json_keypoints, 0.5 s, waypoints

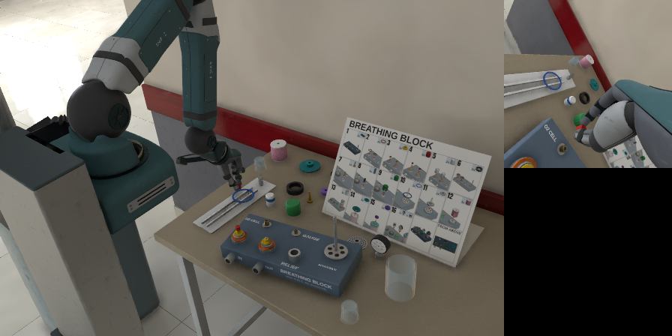R 421 56 200, 6 -16 -99, 93 36 0, 1, tips 15 35 124, 16 57 125, 7 45 63. Base. Camera -354 -816 996, 58 61 -54, 66 -74 -12
{"arm": {"points": [413.6, 75.1, 318.1, 411.2, 52.1, 199.9, 430.7, 59.5, 199.9], "thumb": [14.9, 34.9, 123.5], "index": [15.9, 57.1, 125.4], "middle": [6.7, 44.6, 62.6]}, "base": [0.0, 0.0, 0.000]}

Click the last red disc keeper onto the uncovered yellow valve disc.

{"arm": {"points": [393.1, -13.5, 266.7, 385.4, -35.0, 148.5, 405.3, -32.8, 148.5], "thumb": [16.1, 43.5, 121.3], "index": [17.0, 49.2, 122.1], "middle": [6.6, 44.6, 62.5]}}
